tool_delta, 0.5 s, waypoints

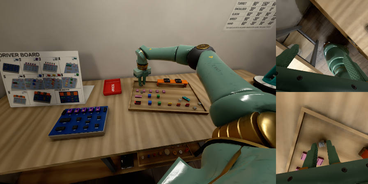R 29 380 549, 0 100 0, 85 0 53, 23. L -491 179 -37, 0 100 0, 79 0 61, 110. Base. Head -38 40. Camera 415, 0 64 77, 100 0 0

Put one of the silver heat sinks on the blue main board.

R500499509500500501500 L500500500500500500500 B500500500
